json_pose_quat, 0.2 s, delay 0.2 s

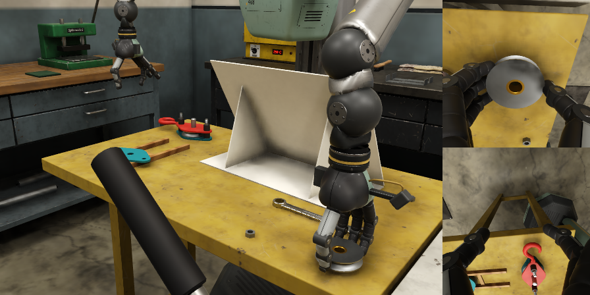R 461 -296 1003, 0 0 -100, -94 -33 0, 72, tips 0 -46 145, 23 103 129, 0 44 147, -23 102 129. L 410 688 883, 0 0 -100, 95 32 0, 68, tips 0 43 145, 23 -36 146, 0 -43 147, -23 -36 146. Base. Camera 864 1139 1263, -44 -84 -32, -89 46 0
{"right": {"position": [0.461, -0.296, 1.003], "rotation": [0.001, 0.816, -0.578, 0.001], "gripper": 0.072, "thumb": [0.000, -0.046, 0.145], "index": [0.023, 0.103, 0.129], "middle": [0.000, 0.044, 0.147], "ring": [-0.023, 0.102, 0.129]}, "left": {"position": [0.410, 0.688, 0.883], "rotation": [0.000, -0.581, -0.814, 0.001], "gripper": 0.068, "thumb": [0.000, 0.043, 0.145], "index": [0.023, -0.036, 0.146], "middle": [0.000, -0.043, 0.147], "ring": [-0.023, -0.036, 0.146]}, "base": [0.000, 0.000, 0.000]}

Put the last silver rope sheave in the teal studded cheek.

{"right": {"position": [0.461, -0.297, 1.003], "rotation": [0.000, 0.816, -0.578, 0.000], "index": [0.023, 0.102, 0.129], "ring": [-0.023, 0.103, 0.130]}, "left": {"position": [0.411, 0.688, 0.892], "rotation": [0.000, -0.582, -0.814, -0.001], "gripper": 0.053, "thumb": [0.000, 0.029, 0.143], "index": [0.023, -0.028, 0.146], "middle": [0.000, -0.035, 0.147], "ring": [-0.023, -0.028, 0.145]}}
